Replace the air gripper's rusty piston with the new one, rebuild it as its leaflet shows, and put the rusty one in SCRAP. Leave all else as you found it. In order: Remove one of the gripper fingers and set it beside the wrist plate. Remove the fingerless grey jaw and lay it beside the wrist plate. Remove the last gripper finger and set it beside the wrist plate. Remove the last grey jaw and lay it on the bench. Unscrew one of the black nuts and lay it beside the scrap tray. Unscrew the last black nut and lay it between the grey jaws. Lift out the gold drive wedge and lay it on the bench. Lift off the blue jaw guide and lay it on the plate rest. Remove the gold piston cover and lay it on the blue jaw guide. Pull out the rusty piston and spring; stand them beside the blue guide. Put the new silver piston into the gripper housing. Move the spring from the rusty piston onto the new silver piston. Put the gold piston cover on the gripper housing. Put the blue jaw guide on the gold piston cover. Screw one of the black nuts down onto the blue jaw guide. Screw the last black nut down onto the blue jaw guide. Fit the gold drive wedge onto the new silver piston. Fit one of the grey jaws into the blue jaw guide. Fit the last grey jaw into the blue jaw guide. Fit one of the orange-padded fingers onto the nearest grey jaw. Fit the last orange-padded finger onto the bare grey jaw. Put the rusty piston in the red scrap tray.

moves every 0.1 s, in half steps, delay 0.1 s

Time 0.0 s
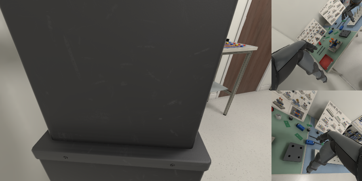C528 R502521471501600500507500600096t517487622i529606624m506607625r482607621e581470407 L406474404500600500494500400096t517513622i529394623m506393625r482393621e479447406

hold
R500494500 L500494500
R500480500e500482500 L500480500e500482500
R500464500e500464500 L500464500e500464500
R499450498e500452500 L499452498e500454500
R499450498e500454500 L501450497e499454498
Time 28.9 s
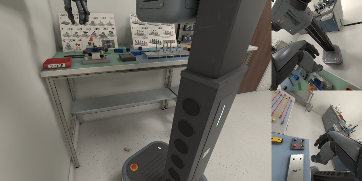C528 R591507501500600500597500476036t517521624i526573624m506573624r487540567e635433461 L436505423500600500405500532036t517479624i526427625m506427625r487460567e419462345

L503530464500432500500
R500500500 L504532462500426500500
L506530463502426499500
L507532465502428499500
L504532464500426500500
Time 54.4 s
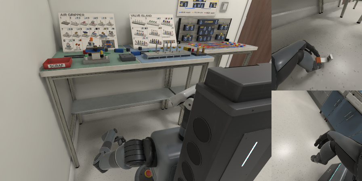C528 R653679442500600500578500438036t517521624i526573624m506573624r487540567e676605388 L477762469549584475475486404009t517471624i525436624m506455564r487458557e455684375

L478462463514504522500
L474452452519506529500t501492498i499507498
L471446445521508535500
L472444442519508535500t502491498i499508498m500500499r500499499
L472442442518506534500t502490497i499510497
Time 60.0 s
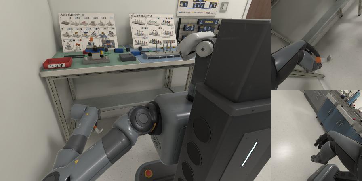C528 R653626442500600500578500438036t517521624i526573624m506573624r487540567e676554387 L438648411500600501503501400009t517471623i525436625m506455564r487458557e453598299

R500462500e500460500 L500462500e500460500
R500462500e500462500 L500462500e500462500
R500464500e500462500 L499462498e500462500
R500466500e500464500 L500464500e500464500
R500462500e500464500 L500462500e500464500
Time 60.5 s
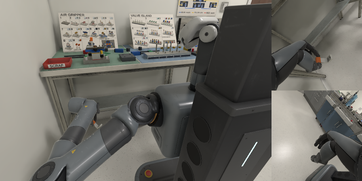C528 R653617442500600500578500438036t517521624i526573624m506573624r487540567e676546387 L438639411500600500503500400009t517471623i525436625m506455564r487458557e453590298

R500462500e500464500 L500464500e501464502
R502462499e500462500 L500462500e500462500
R500462500e500462500 L500460500e500462500
R500462500e500462500 L500462500e500462500
R500462500e501462502 L500464500e500462500
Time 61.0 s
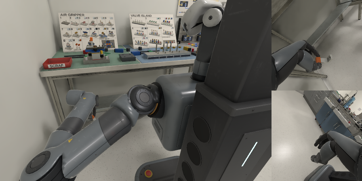C528 R653606442500600500578500438036t517521624i526573624m506573624r487540567e676534387 L438628411500600501503501400009t517471623i525436625m506455564r487458557e453578298

R500460500e500460500 L500460500e500460500
R500460500e500460500 L500458500e500460500
R500462500e500460500 L500460500e500460500
R500466500e501460502 L500466500e500460500
R500472500e500462504 L500474500e500462500
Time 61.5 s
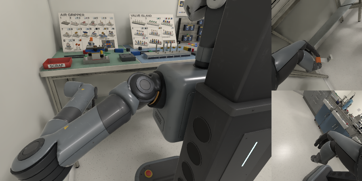C528 R653596442500600500578500438036t517521624i526573624m506573624r487540567e676523388 L438618411500600500503501400009t517471623i525436625m506455564r487458557e453567299

R500480500e501472502 L500480500e500472500
R500488500e501486502 L500488500e500486500
L500494500
hold
hold
hold
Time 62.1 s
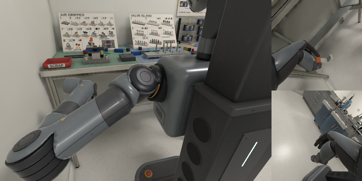C528 R653593442500600500578500438036t517521624i526573624m506573624r487540567e676519388 L438615411500600501503501400009t517471623i525436625m506455564r487458557e453564299

hold
R500494500 L500494500
R500488500e500488500 L500488500e500488500
R500480500e500478500 L500480500e500478500
R500474500e500470500 L500474500e498470501
R500468500e500466500 L500468500e500466500
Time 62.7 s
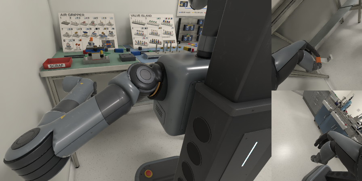C528 R653590442500600500578500438036t517521624i526573624m506573624r487540567e676515388 L438612411500600501503501400009t517471623i525436625m506455564r487458557e453560299

R502460499e500460500 L500460500e500462500
R500454500e499456498 L502452499e500458500
R500450500e500460496 L500450500e500460500
R500452500e501462497 L500452500e500460500
R500456500e501460497 L500454500e500460500
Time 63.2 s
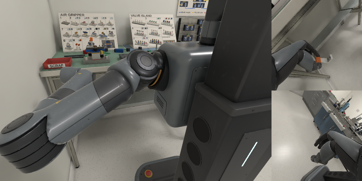C528 R653578442500600500578500438036t517521624i526573624m506573624r487540567e676505387 L438600411500600501503501400009t517471623i525436625m506455564r487458557e453549299

R500462500e500460500 L500462500e500460500
R500462500e500460500 L500462500e500460500
R500460500e500460500 L500460500e500460500
R500460500e500460500 L500460500e500460500
R500460500e500460500 L500460500e500460500
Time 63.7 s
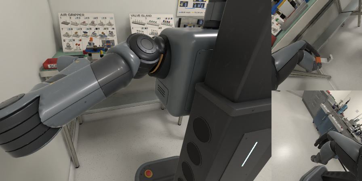C528 R653567442500600500578500438036t517521624i526573624m506573624r487540567e676494387 L438589411500600501503501400009t517471623i525436625m506455564r487458557e453538299

R500460500e500460500 L500460500e500460500
R500460500e500460500 L500460500e500460500
R500462500e500462500 L500462500e500462500
R500462500e500462500 L500460500e500462500
R500462500e500462500 L500460500e500462500
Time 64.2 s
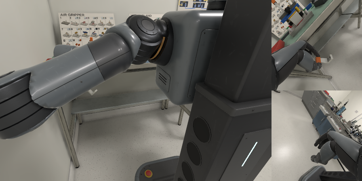C528 R653557442500600500578500438036t517521624i526573624m506573624r487540567e676483387 L438579411500600500503500400009t517471623i525436625m506455564r487458557e453528299

R500462500e500462500 L500460500e500462500
R500464500e500462500 L500464500e500462500
R500462500e500462500 L500464500e500462500
R500462500e500462500 L499462498e500462500
R500462500e502464499 L499460498e500464500
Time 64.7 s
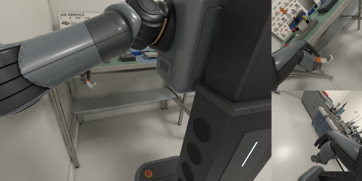C528 R653547442500600500578500438036t517521624i526573624m506573624r487540567e676475387 L438569411500600500503500400009t517471623i525436625m506455564r487458557e453519299

R502460499e502462499 L500460500e500462500
R502458499e500458500 L501458502e499458503
R500458500e500456500 L500458500e498456501
R499462498e500460500 L500462500e500460500
R500460500e500460500 L500460500e500460500
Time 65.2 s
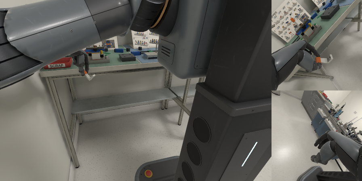C528 R653536442500600500578500438036t517521624i526573624m506573624r487540567e676462387 L438557411500600500503500400009t517471623i525436625m506455564r487458557e453507299

R500458500e500458500 L500458500e500460500
R500458500e500458500 L502458499e500458500
R500460500e500460500 L500460500e500460500
R500460500e500460500 L500460500e500460500
R500460500e500460500 L500460500e500460500
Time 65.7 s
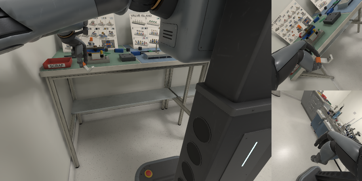C528 R653525442500600500578500438036t517521624i526573624m506573624r487540567e676451387 L438546411500600501503501400009t517471623i525436625m506455564r487458557e453496299

R500460500e500460500 L500460500e500460500
R500462500e501460502 L500460500e500460500
R500458500e500458500 L500458500e500458500
R500458500e500458500 L500458500e500458500
R500462500e501460502 L500462500e500460500
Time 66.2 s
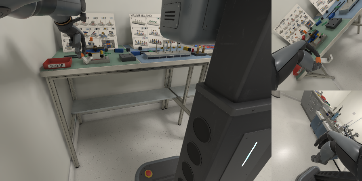C528 R653514442500600500578500438036t517521624i526573624m506573624r487540567e676440387 L438536411500600501503501400009t517471623i525436625m506455564r487458557e453485299

R500468500e500458504 L500468500e500460500
R500476500e500464504 L500474500e500464500
R500482500e501478502 L500482500e500478500
Re500490500 L500490500e500490500
hold
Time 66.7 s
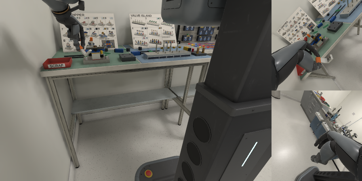C528 R653507442500600500578500438036t517521624i526573624m506573624r487540567e676433388 L438529411500600500503500400009t517471623i525436625m506455564r487458557e453477299

hold
L506490510500502500500
R500498500 L512482523500504500500
R500498500 L520468544498508501500
L530458561498510501500
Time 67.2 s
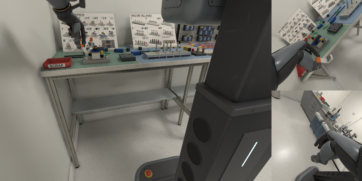C528 R653507442500600500578500438036t517521624i526573624m506573624r487540567e676433388 L439526415500600500501500400009t517471623i525436625m506455564r487458557e449476303

L538456575500510504500
L542464580501506513500
L546484580503498527500t501493498i500507497
L549502577504492535500t501491498i499510497
L542510559505492533500t501489497i499511496m500500499r500499499e461410594
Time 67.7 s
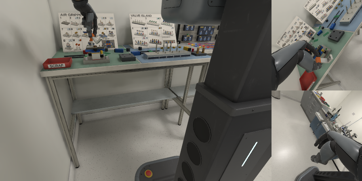C528 R653507442500600500578500438036t517521624i526573624m506573624r487540567e676433388 L450518435486599500497499400009t517471623i525436625m506455564r487458557e435464325

L526512537505494524500t502488497i499512496e480424571
L518512523506494519500t503486496i499514495e488462555
L512512519505494517500t503485496e489522541
Re500498500 L512510523505494517500t503487496i499512496e489566537
L516516524505494517500t503489497i499511497e494590537
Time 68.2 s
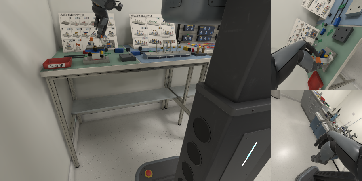C528 R653507442500600500578500438036t517521624i526573624m506573624r487540567e676433388 L455521444465593502503504400008t516471623i525437624m506455563r486457556e431461341

L524522538508492529500t503495499i500505499e504622561
L538532556509488544500e522650601
L546534565513486547500t502494499i499507498e543646614
L544530560511488543500t501492498i499509497e552610600
L533526543510492535500t501490498i499511497e543568573
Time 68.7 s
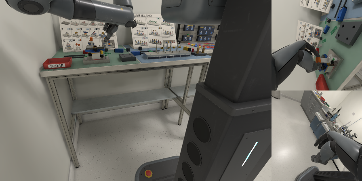C528 R653507442500600500578500438036t517521624i526573624m506573624r487540567e676433388 L463528456437577505511515402009t517471623i525436625m506455563r486457556e438494364

L521516526508496525500t501488497i499512496
L512508512505498513500t502487497i499513496
Lt503485496i499514495
Lt503490498i499509497
Lt503494499i500506499
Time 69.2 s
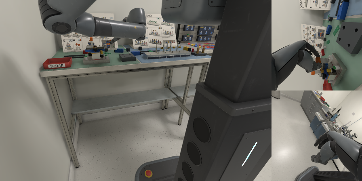C528 R653507442500600500578500438036t517521624i526573624m506573624r487540567e676433388 L467530462425566506511522403008t516471623i525437625m506455563r486457556e443499371

hold
Lm500500501
Li499507498r500501501
hold
hold
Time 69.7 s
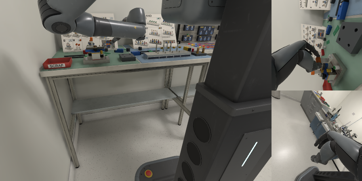C528 R653507442500600500578500438036t517521624i526573624m506573624r487540567e676433388 L467530462425566506511522403009t517471624i525436625m506455564r486457557e442499370

L500512500
L497526499497500499500
L497542499497502497500
L497552499496502495500
L497554499496502495500
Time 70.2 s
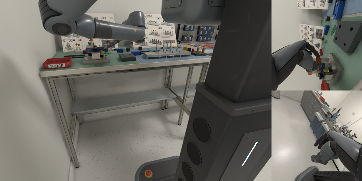C528 R653507442500600500578500438036t517521624i526573624m506573624r487540567e676433388 L467537462426567506511520403009t517471624i525436625m506455564r487458557e443501369

L500548500496502495500
L500536500
L500528500499502498500t500493498e500500500
L499522498
L500514500
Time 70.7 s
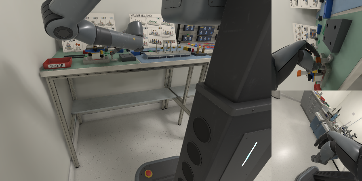C528 R653507442500600500578500438036t517521624i526573624m506573624r487540567e676433388 L467547462428569505510517402009t517471624i525436625m506455564r487458557e444502368

hold
Lt503493499
L500504500t503491498i499508497
Lt503490498i499510497m500500499r500499499
Lt503488497i499511496
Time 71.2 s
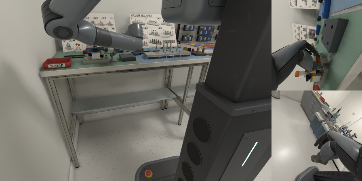C528 R653507442500600500578500438036t517521624i526573624m506573624r487540567e676433388 L467549462428569505510517402009t515471623i525437625m506455564r487458557e445503368

L499504498t504487496i499512495
Lt504485496i499514495
hold
Lt503489497i499511497
Lt501497499i500504499
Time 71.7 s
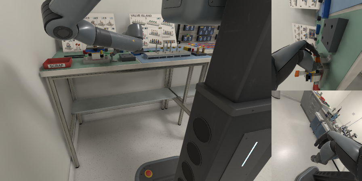C528 R653507442500600500578500438036t517521624i526573624m506573624r487540567e676433388 L466549462428569505510517402008t515470623i525437624m506455563r486457556e444503368

Lt500501500i500499500
Lt500501500
Lt500502500i500498500
Lt500502500i500498500
Lt501507500i501494500m500500502r500501502
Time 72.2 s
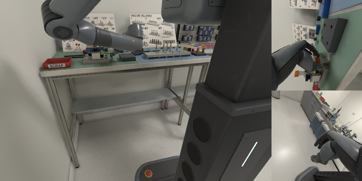C528 R653507442500600500578500438036t517521624i526573624m506573624r487540567e676433388 L467549462428570505510517402012t515473623i525434625m506455563r486457556e445503368

Lt502508500i501493500m500501506r500501505
Li501494500m500502507r500501505
Lm500501507r500501505
Li500498500m500500506r500501505
Lr500501504
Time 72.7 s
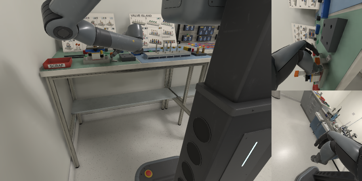C528 R653507442500600500578500438036t517521624i526573624m506573624r487540567e676433388 L467549462428570505510517402022t517481623i526427625m506457571r487458562e445503368

Lr500501503
hold
L500498500
L504488500
L509476501
L511462500
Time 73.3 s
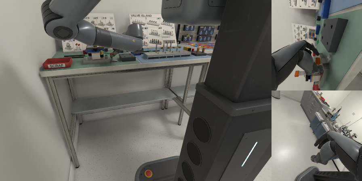C528 R653507442500600500578500438036t517521624i526573624m506573624r487540567e676433388 L467548462428570505510517402023t517481623i526426625m506457574r487460566e444503368

L513450499
L513434501499500498500
L514424503497502493500e490478513
L513428505491508478500
L510438509487514462500
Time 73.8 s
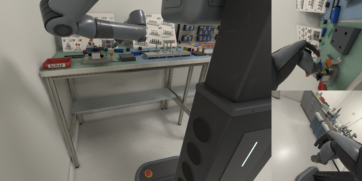C528 R653507442500600500578500438036t517521624i526573624m506573624r487540567e676432388 L471531462432573505509515402024t517481623i526426625m506456574r487460566e442498370

L512444512483518449500
L512444514484522440500
L512448514486524441500
L512456512490524446500
L509464511494520455500
